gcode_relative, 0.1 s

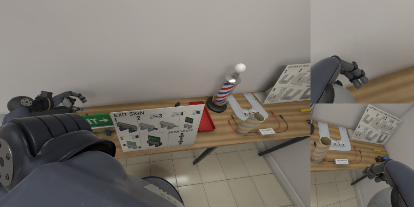R 460 -382 388, 0 0 -100, 100 0 0, 96, tips 15 -12 123, 21 106 124, 4 106 125, -13 107 122, -28 104 102. L 219 588 211, 36 -39 -85, -76 -64 -4, 38, tips 15 -20 124, 24 -73 125, 6 -73 125, -10 -40 66, -22 -39 59. Base. Head 34 52. Camera 113 43 725, 51 34 -79, 56 -83 0

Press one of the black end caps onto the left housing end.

T2 G91 G1 X0.3 Y13.6 Z-13.6 A-1.6 B-1.0 C0.6 S44.3
T2 M100 (thumb) 0.0 1.0 0.0
